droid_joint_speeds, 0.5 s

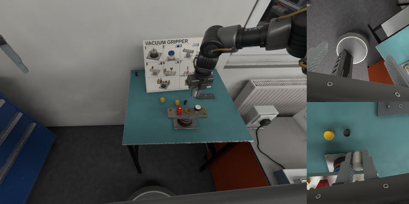R joints 105 27 -124 91 -63 12 -33, 571 -260 113, 1 -1 -100, 10 -99 1, 17. L joints 161 41 -134 120 -76 47 -168, 391 340 421, 0 0 -100, 61 -79 0, 110. Torso joints 753. Base. Camera 126 -7 624, 63 -5 -78, -9 -100 0

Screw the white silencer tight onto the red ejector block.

[0.21, -0.12, 0.07, 0.51, 0.03, -0.01, -0.88, 0.87, 0.00, 0.00, 0.00, 0.00, 0.00, 0.00, 0.00, 0.00, 0.000, 0.000, 0.000, 0.000]
